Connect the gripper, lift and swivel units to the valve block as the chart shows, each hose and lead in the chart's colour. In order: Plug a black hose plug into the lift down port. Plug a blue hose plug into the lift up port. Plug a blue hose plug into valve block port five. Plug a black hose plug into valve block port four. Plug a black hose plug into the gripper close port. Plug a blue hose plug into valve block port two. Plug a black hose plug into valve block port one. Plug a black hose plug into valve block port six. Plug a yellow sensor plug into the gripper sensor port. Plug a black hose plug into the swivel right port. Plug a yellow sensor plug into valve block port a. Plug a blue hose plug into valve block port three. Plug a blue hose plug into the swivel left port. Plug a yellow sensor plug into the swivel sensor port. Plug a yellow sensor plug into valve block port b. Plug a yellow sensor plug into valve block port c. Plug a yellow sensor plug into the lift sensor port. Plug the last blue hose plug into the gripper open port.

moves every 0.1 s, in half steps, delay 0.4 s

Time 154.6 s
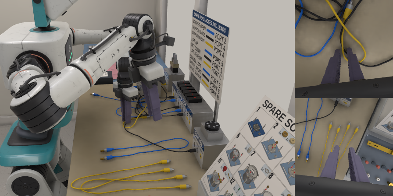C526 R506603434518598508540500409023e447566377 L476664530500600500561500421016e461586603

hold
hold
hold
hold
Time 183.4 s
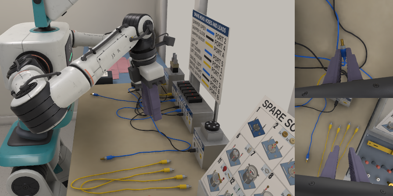C526 R506603434518598508540501409023e447566377 L502650526505600492417500444012e463589597

L527500535500462498500
L526500537500464498500
L525500534500464500500
L527500535500462500500
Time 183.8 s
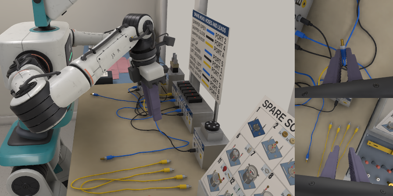C526 R506603434518598508540500409023e447566377 L508650534506600494436500423012e462589600

L527500535500462500500
L526500537500464500500
L526500537500464500500
L525500534500464500500
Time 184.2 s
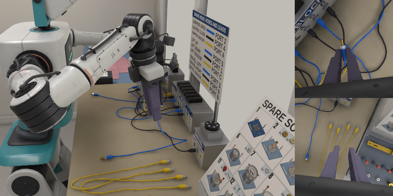C526 R506603434518598508540501409023e447566377 L513650540508600496457500410012e461589602

L525502533500464500500
L525504533500464498500
L522510528502470498500e500496500
L515516521500478500500
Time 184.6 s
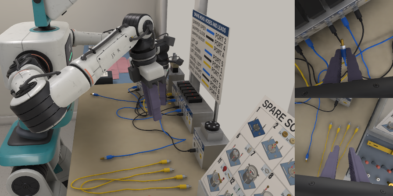C526 R506603434518598508540501409023e447566377 L519650548508600498484499401012e460589603

L508526511500488500500
L505532507500494498500
L502522502
hold
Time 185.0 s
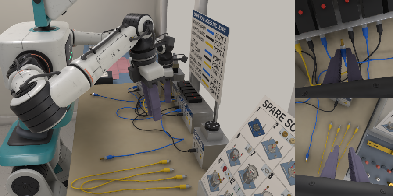C526 R506603434518598508540500409023e447566377 L524651555509600501510500401012e460589603

L500500500500500500500
hold
L502498500500500502500
L508496499499498504500
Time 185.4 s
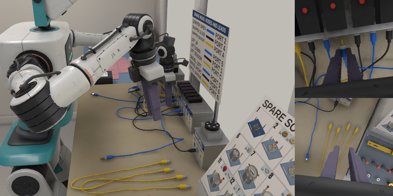C526 R506603434518598508540501409023e447566377 L525656557509600501517499401012e460591603

L514496500501498504500
L514498502
L510500502
L512500504
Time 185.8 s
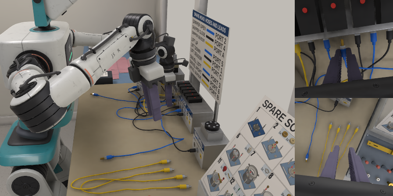C526 R506603434518598508540501409023e447566377 L526656557509600501517499401012e460591602

L514500502
hold
hold
hold
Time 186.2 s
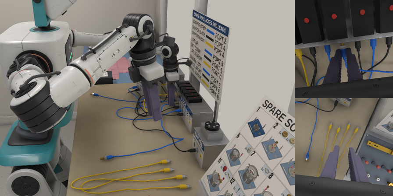C526 R506603434518598508540501409023e447566377 L528656557507600501518500402012e462590599

L510500502
L514500502
L518500503501500496500
L516502503501500494500
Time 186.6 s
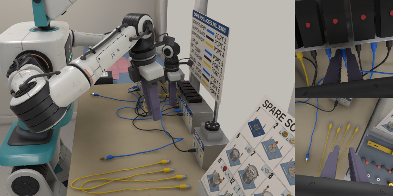C526 R506603434518598508540500409023e447566377 L529656558506600502518500402012e463590598

L520502503
L522502504
L524502504499500494500
L522502504
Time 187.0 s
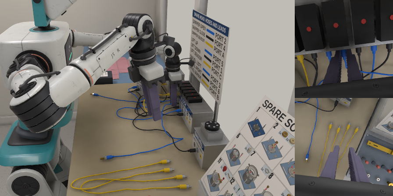C526 R506603434518598508540500409023e447566377 L531656558506600502517501402012e463590597

hold
hold
L510500502501498496500
L502500500500498498500
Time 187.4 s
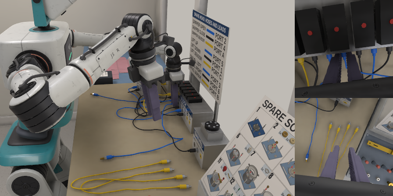C526 R506603434518598508540500409023e447566377 L532656558507600501517500402012e463590596

L498500500500500500500
L494498499500500502500
hold
hold
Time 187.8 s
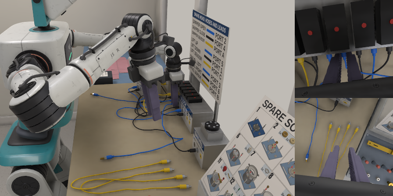C526 R506603434518598508540501409023e447566377 L532656558507600502518500402012e463590596

hold
hold
L500500500500500500500
hold
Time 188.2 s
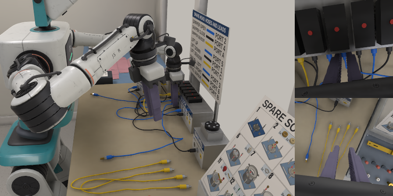C526 R506603434518598508540501409023e447566377 L532656558507600501518500402012e463590597

hold
hold
L498500500500500500511
hold
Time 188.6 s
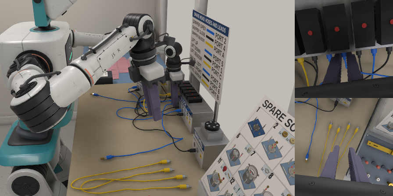C526 R506603434518598508540501409023e447566377 L532656558507600501518500402012e463590596

hold
hold
hold
hold
R495504503500492500500 L496476499500500502500
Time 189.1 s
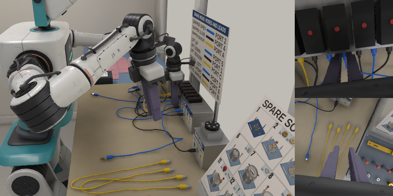C526 R506603434518598508540501409023e447566377 L532656558507600501518500402022e463590597

R491508507500482500500 L486456502
R488514510500472500500 L454464509500504498500
R486516512500466500504 L420486519501506496500
R484516514500464500500 L402498528501508496500
R482518513500464500500 L397500534500510498500e435502585
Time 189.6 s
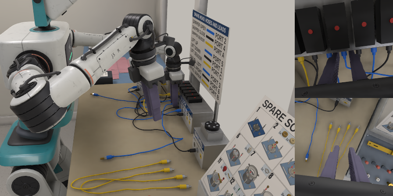C526 R506603434518598509543501409023e447566377 L531654558506600501518500402023e463589597

R482520513500462500500 L396498538500510498500
R482520513498462500500 L398492540498510498500
R482518513498464502500 L407476548498512498500
R484518514500464502500 L420458556500510498500
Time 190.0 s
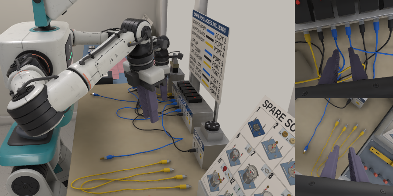C526 R503607437515598513563500422023e445568376 L517649562509600502514500401023e455590611

R484518514500462500500 L441438561500508498500
R482520511500462500500 L459424564500508498500
R482518511500462500500 L471418566500508498500
R482518511500464500500 L475416565500508500500
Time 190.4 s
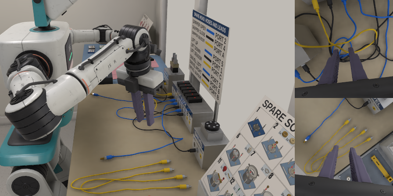C526 R499611439511598515582500443027e445569376 L495647571513599500506500400023e438589628

R484518512500464500500 L477414565500506500500
R484518514500462500500 L477414565500506498500
R482518513500462500500 L477418563500506498500
R482518513500464500500 L478424559500506498500
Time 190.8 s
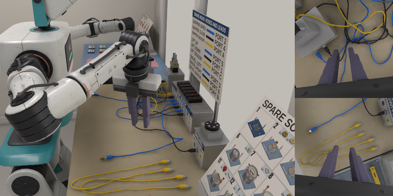C526 R495615442506598518595500469027e444571375 L485631585516599500499500400023e423582637

R482520513500464500500e504496503 L484440546500504498500
R484518514500462500500 L489460531
R484518514500462500500 L495480515502502500500
R482520511500464500500
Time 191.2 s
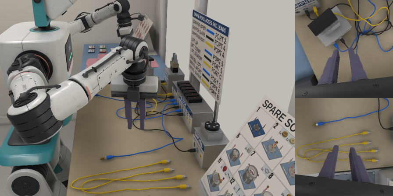C526 R491619445501598519600500497027e445571376 L480613599518598498494499400023e412576640

R482518511500464500500 L500500500500500500500
R482518513500462500500
R484518514498462500500
R484518512498464500500
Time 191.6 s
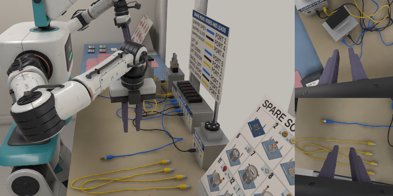C526 R486624448495598518596500529027e447571377 L477603606519598498491500400023e409574641

R484518512500464500500
R482518511500462500500
R482520513500462500500
R484518514500464500500e515496509
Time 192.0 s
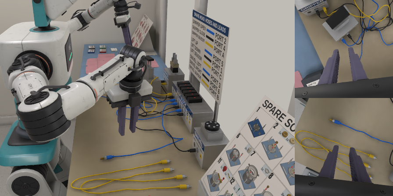C526 R483628451490598515584500555027e450572378 L477603606519598498492500400023e409574641

R484518514500464500500
R482518511500464500500
R482520511500462500500
R482518511500462500500
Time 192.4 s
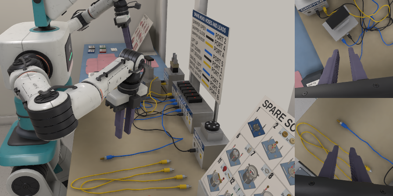C526 R479632453487598512567500574027e453572380 L477603606519598498492500400023e409574641

R482518513500464500500
R484518514500464498500
R484520512502462498500
R482520511502462500500
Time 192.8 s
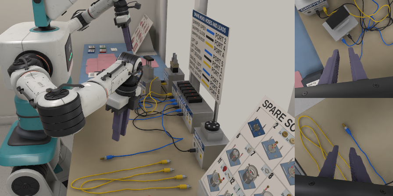C526 R475636456484598507540500592027e458572383 L477603606519598498492500400023e409574641

R482522513500464500500e521498518
R484522514500464500500
R486522512500466500500
R486522510500468500500
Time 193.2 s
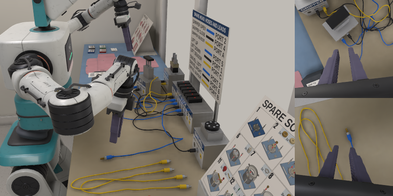C526 R472640459484599503516500599027e461573385 L477603606519598498492500400023e409574641

R489524508500472498500
R489524508500476498500
R491526507500482500500
R495526505502488500500
